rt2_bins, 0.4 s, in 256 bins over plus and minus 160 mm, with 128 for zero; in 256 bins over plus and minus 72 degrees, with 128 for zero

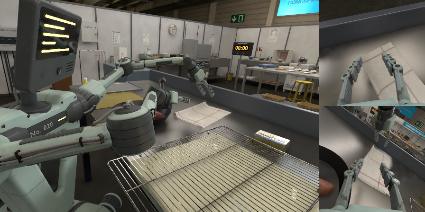R 453 461 1010, 39 87 -31, 91 -32 26, 54. L 589 692 1008, 55 29 -78, 61 -78 14, 63. Camera 510 -400 1268, -18 93 -32, 98 20 5

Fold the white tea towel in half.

0 133 94 143 123 141 117 136 105 105 121 126 156 81 13
